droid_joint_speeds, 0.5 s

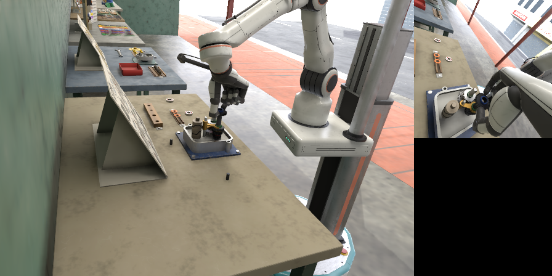R joints -30 25 93 -59 124 115, 483 150 130, -3 -5 -100, -58 -81 6, 25, tips 24 35 155, 24 98 157, 9 64 89, -15 60 80, -31 59 72. Torso joints 463. Base. Camera 723 1123 534, -18 -87 -45, -98 16 9

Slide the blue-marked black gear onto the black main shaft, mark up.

[0.00, 0.07, -0.01, 0.03, -0.03, 0.04, 0.93, 0.000, 0.000, 0.000, 0.000, 0.000, 0.000, 0.000, 0.000, 0.000, 0.000, 0.000, 0.000, 0.000, 0.000, 0.000, 0.000, 0.000, 0.000, 0.000]
